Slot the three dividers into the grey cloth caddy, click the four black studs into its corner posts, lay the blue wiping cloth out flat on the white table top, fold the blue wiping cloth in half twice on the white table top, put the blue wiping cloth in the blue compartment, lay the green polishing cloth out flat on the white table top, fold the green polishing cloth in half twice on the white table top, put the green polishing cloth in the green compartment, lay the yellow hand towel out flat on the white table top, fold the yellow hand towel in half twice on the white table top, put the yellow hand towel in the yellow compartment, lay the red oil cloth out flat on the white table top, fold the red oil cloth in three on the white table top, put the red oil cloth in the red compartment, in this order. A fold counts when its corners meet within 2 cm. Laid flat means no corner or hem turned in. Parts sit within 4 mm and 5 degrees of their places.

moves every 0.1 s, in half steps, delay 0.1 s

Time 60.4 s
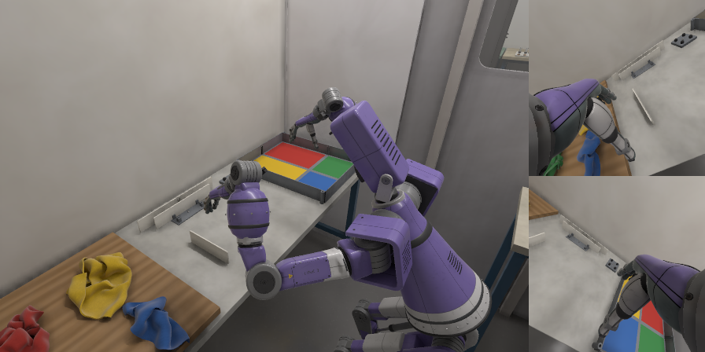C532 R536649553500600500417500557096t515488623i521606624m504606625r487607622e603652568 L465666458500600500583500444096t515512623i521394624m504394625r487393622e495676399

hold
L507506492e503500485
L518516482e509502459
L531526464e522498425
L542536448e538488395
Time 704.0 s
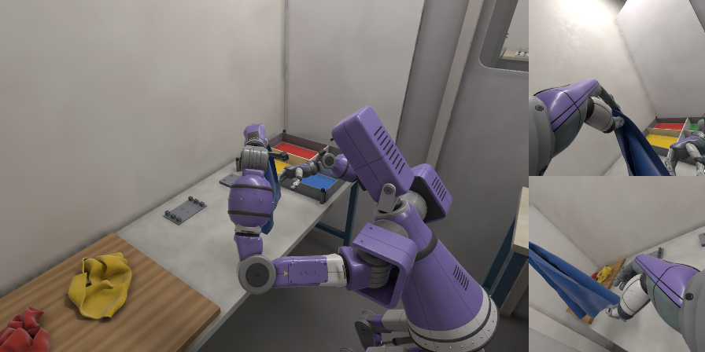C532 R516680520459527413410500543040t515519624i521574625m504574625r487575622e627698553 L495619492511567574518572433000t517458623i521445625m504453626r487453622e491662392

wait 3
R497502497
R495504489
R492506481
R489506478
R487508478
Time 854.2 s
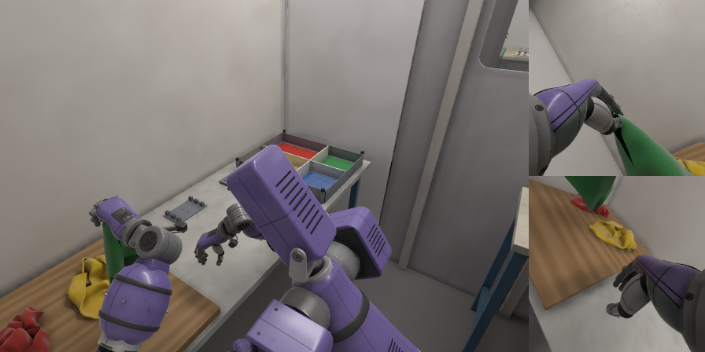C532 R449709447498600500401498514036t515521625i521572625m504572625r487573622e522705482 L403626404436562545551578464000t515458622i521445625m504444624r487449622e431660313

hold
hold
hold
hold
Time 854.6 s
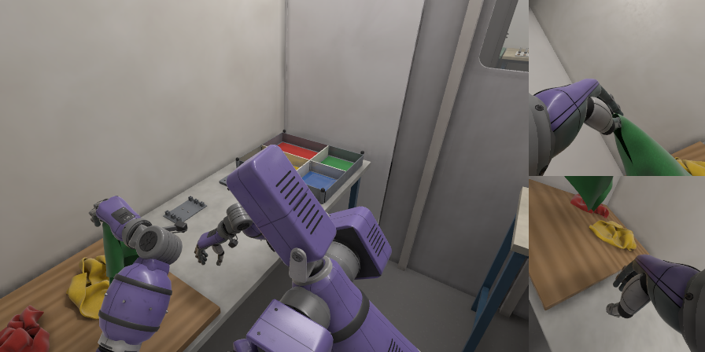C532 R449709447498600500401498514036t515521625i521572625m504572625r487573622e522705482 L403626404436562545551578464000t515458622i521445625m504444624r487449622e431660313

hold
hold
hold
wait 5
B499498500
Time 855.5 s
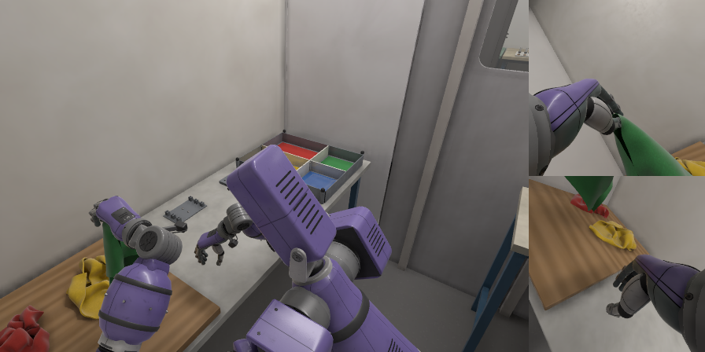C532 R449709447498600500401498514036t515521625i521572625m504572625r487573622e522705482 L403626404436562545551578464000t515458622i521445625m504444624r487449622e431660313

B499494499
B498490499
L503500503 B497486499
B496482499
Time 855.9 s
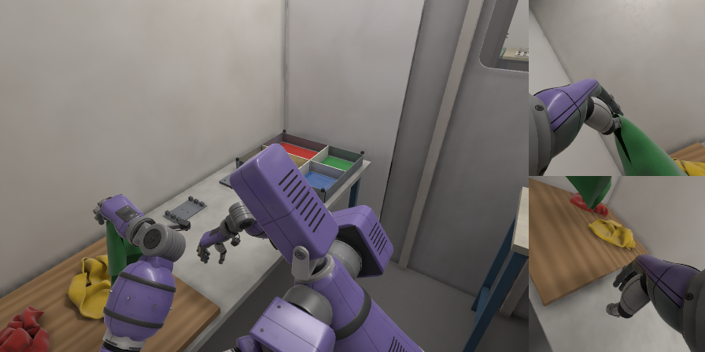C532 R452709449498600500401498514036t515521625i521572625m504572625r487573622e524705483 L405626406436562545551578464000t515458622i521445625m504444624r487449622e433660315

B495479498
B495476498
B494473498
B494471498
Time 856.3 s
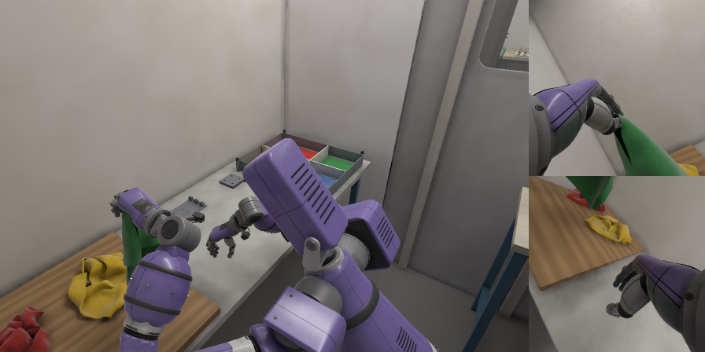C532 R459709457498600500401498515036t515521625i521572625m504572625r487573622e531705490 L412626414436562545550578464000t515458622i521445625m504444624r487449622e439660322

B493469497
B492467497
B492465497
B492463497
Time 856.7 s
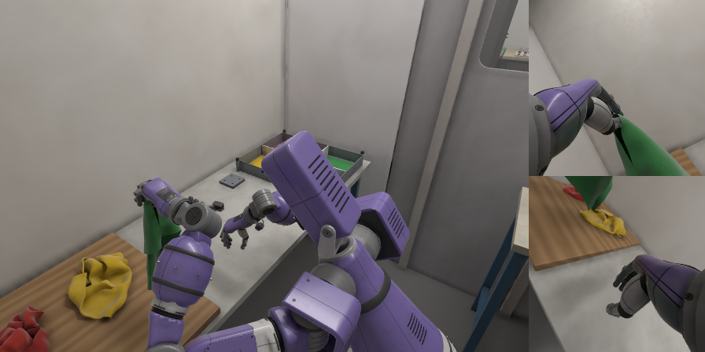C532 R470709468498600500401498516036t515521625i521572625m504572625r487573622e542705500 L423626425436562546550578463000t515458622i521445625m504444624r487449622e449660333

B492462497
B492462497
B491462497
B491462497
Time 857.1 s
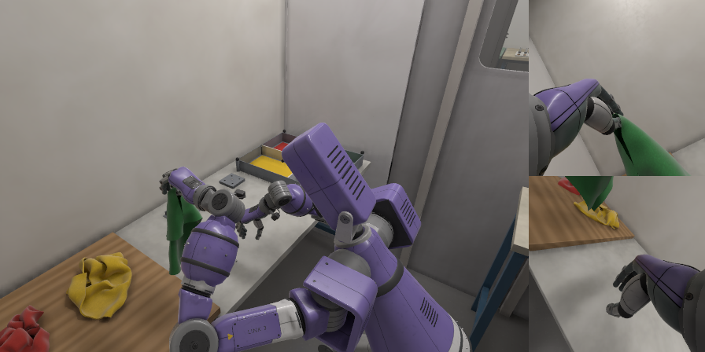C532 R483709480498600500401498517036t515521625i521572625m504572625r487573622e555705511 L436626438437562546550578463000t515458622i521445625m504444624r487449622e460660345

B491462497
B492463497
B493465497
B493467497
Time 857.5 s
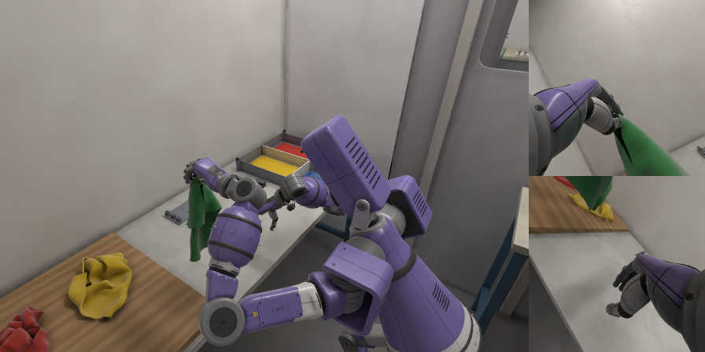C532 R497709493498600500402498518036t515521625i521572625m504572625r487573622e569705523 L449626451437562547549578462000t515458622i521445625m504444624r487449622e473660358

B493469498
B493472498
B494474498
B495476498
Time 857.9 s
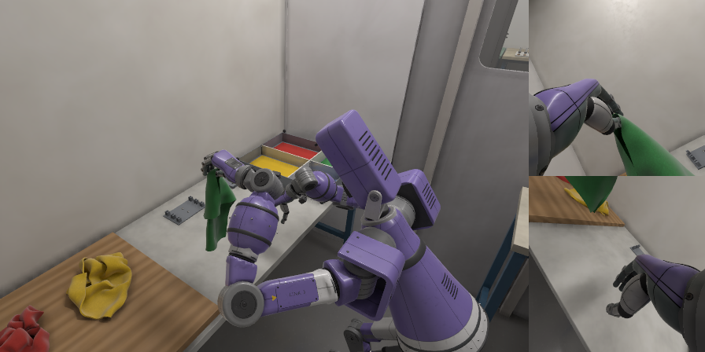C532 R508709502498600500402498518036t515521625i521572625m504572625r487573622e580705533 L459626461437562547549578462000t515458622i521445625m504444624r487449622e483660368

B496479498
B496483498
B497487499
B498491500
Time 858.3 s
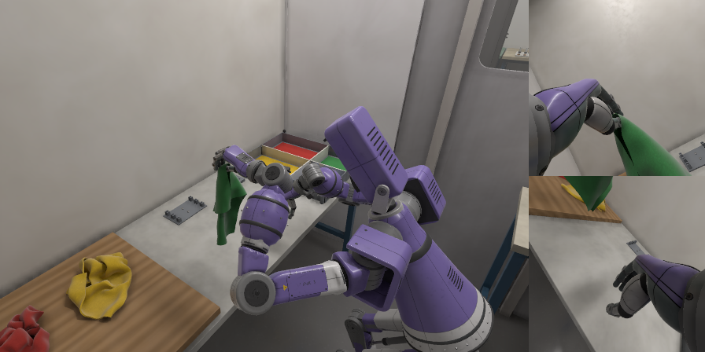C532 R515709509498600500402498519036t515521625i521572625m504572625r487573622e588705539 L466626468438562548549578462000t515458622i521445625m504444624r487449622e489660375

B499495500
hold
hold
hold
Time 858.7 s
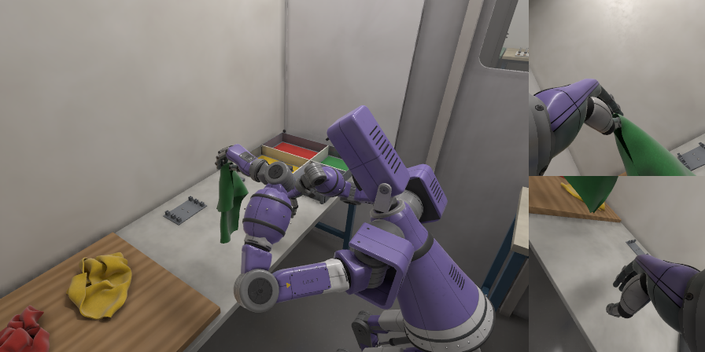C532 R516709510498600500402498519036t515521625i521572625m504572625r487573622e590705541 L467626469438562548549578462000t515458622i521445625m504444624r487449622e491660377

hold
hold
hold
hold
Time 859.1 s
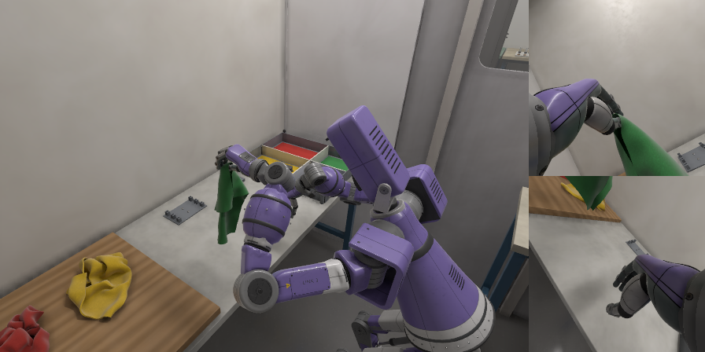C532 R516709510498600500402498519036t515521625i521572625m504572625r487573622e590705541 L467626469438562548549578462000t515458622i521445625m504444624r487449622e491660377

hold
hold
hold
hold
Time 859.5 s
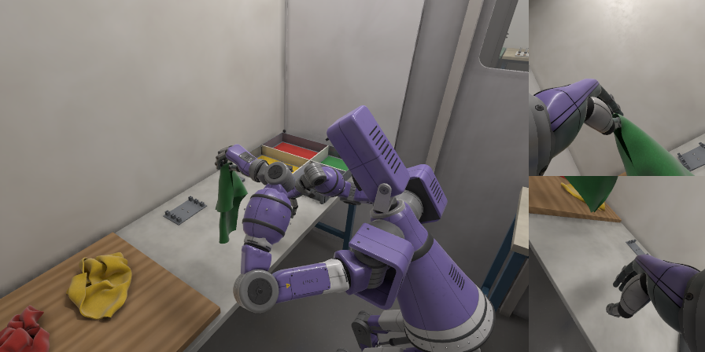C532 R516709510498600500402498519036t515521625i521572625m504572625r487573622e590705541 L467626469438562548549578462000t515458622i521445625m504444624r487449622e491660377

hold
hold
hold
R503490503501498506500t500499500i500501501m500501500r500501500 L499500506
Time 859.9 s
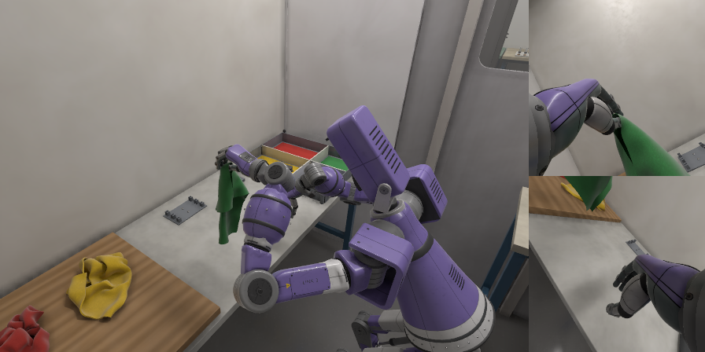C532 R516709510498600500402498519036t515521625i521572625m504572625r487573622e590705541 L467626469438562548549578462000t515458622i521445625m504444624r487449622e491660377

R506480509503498514500t500498500i500502501m500502500r500502500 L499500513
R511470514503496522500t500497500i500502500m500503500r500503500 L499498523
R514464517504496526500t500498500m500502500r500502500 L500498529500498500500
R512460518505496530500t500497500i500503500m500503500r500503500 L501496531
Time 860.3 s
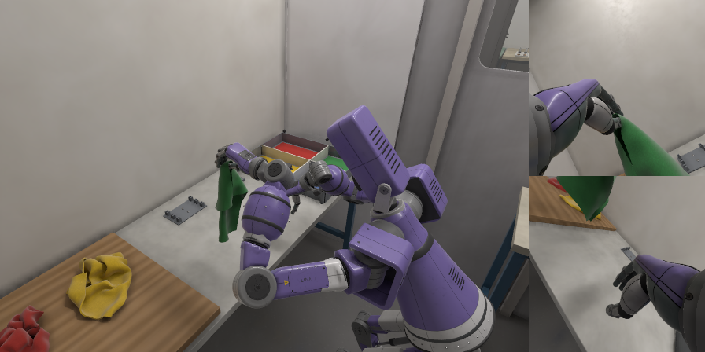C532 R517704512486599502402485517040t515519625i521574626m504574626r487575622e594706543 L467626472438562547549578462000t515458622i521445625m504444624r487449622e490660380

R508458517505494530500t500498500i500502500m500502500r500502500 L501496531
R505458515505494530500t500496500i500504500m500504500r500504500 L500496529500498500500
R505456515505494530500t500498500i500502500m500502500r500502500 L498498529
R508456517502492528500t500497500i500502500m500502500r500502500 L496498530
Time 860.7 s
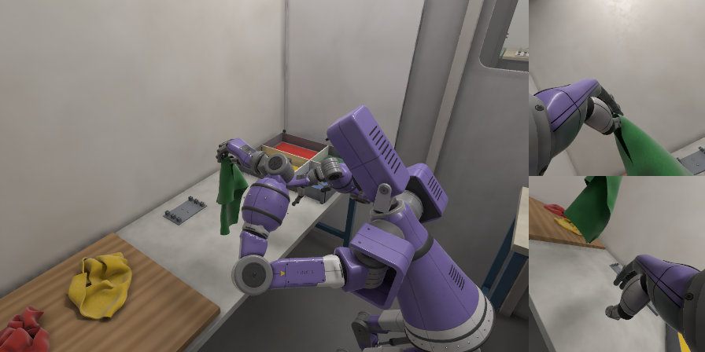C532 R518694516464593505408463512047t515516625i521578625m504578626r487578622e603707545 L467625479437562546550578463000t515458622i521445625m504444624r487449622e489659387

R506454517500490529500i500501500 L496498530
R503452516500490529500 L498498529500498500500
R503450512500490529500 L498498529
R500450510500488527500 L498496529
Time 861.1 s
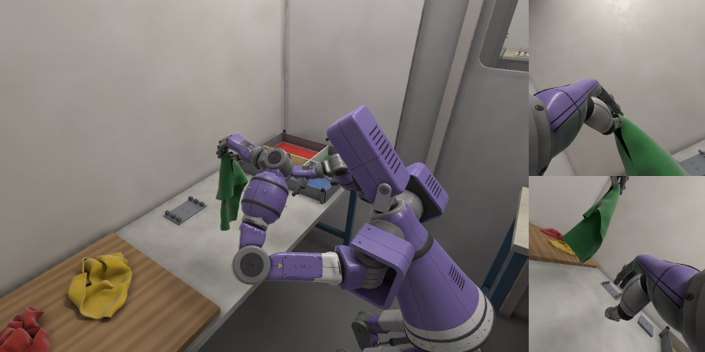C532 R518683519444583502417444505050t514514624i521579625m504579626r487579622e611708547 L466625485437563546550578463000t515458622i521445625m504444624r487449622e488658394

R499450513500486527500 L498494529
R497450513500488529500 L500494529502498502500
R494454510500490527500 L500496527
R493460508501490522500 L498498521500498500500e502488518
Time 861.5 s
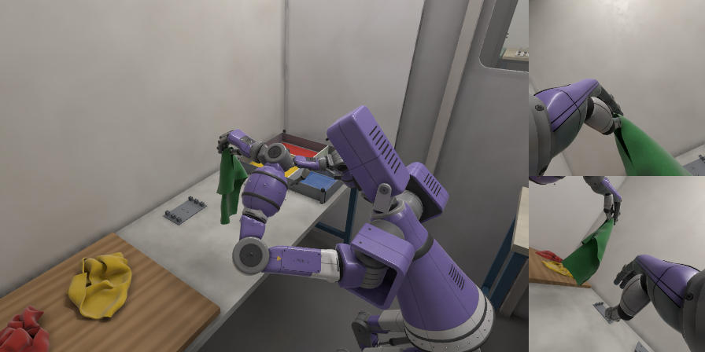C532 R517672521429570497430428498050t515514624i521579625m504579626r487579622e616708547 L466624491436562546550579464000t515458622i521445625m504444624r487449622e487657401

R495470507500492516500 L499500515
R499484504
L500500502
R500500498500500502500 L498500500
